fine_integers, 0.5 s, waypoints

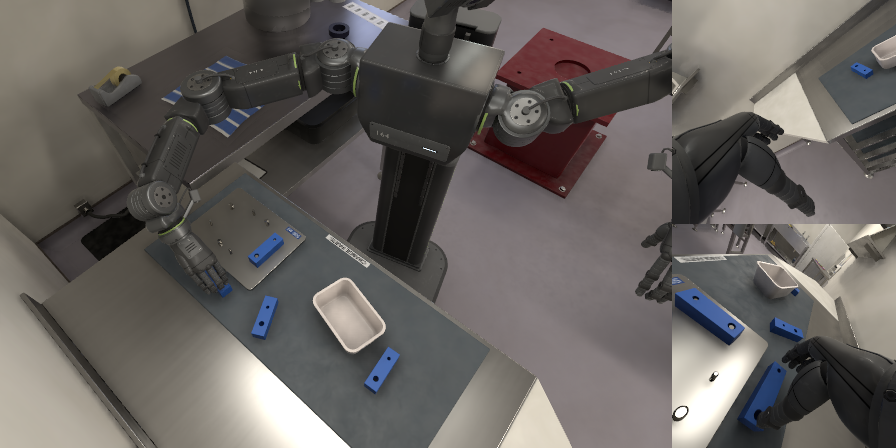R 564 -279 59, -1 0 -100, 31 95 0, 70, tips 13 -2 105, 18 80 106, 3 81 106, -11 81 102, -23 81 89. L 324 465 274, 0 0 -100, -100 0 0, 81, tips 13 10 103, 18 -89 104, 3 -90 105, -11 -90 102, -24 -88 86. Base. Camera 825 150 844, -52 -25 -82, -43 90 0
56418,-27946,5907,-4947,-30937,-26,7004,1286,-215,10469,1757,8042,10576,308,8056,10564,-1098,8109,10245,-2319,8096,8940,32443,46513,27384,22218,-22198,-14,8060,1261,1036,10329,1774,-8906,10425,335,-8956,10524,-1056,-9011,10210,-2368,-8788,8574,0,0,0

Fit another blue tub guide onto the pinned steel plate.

56543,-28014,5687,-5033,-30981,70,8060,1286,-1026,10268,1757,9045,10176,307,8660,10364,-1098,8312,10144,-2374,8224,8907,32421,46515,27390,22208,-22186,-6,8060,1261,1036,10329,1774,-8906,10425,335,-8956,10524,-1056,-9011,10210,-2369,-8788,8574,-3,3,3
